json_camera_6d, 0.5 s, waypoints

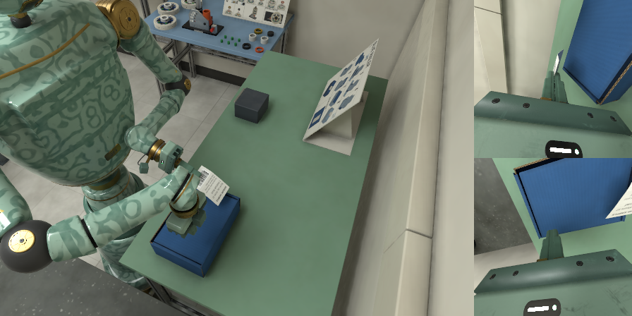R -121 193 837, 1 63 78, 44 -70 56, 0. L -123 52 947, 84 54 -1, -29 47 83, 0. Base. Camera 1726, -1 -62 -78
{"right": {"position": [-0.121, 0.193, 0.837], "rotation": [-0.899, -0.336, 0.282, 0.439, -0.704, 0.558], "gripper": 0.000}, "left": {"position": [-0.123, 0.052, 0.947], "rotation": [-0.450, 0.700, -0.555, -0.294, 0.470, 0.832], "gripper": 0.000}, "base": [0.000, 0.000, 0.000]}

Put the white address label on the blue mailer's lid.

{"right": {"position": [-0.121, 0.192, 0.837], "rotation": [-0.899, -0.334, 0.282, 0.437, -0.705, 0.558], "gripper": 0.000}, "left": {"position": [-0.149, 0.130, 0.914], "rotation": [-0.442, 0.700, -0.561, -0.302, 0.472, 0.828], "gripper": 0.000}, "base": [0.000, 0.000, 0.000]}
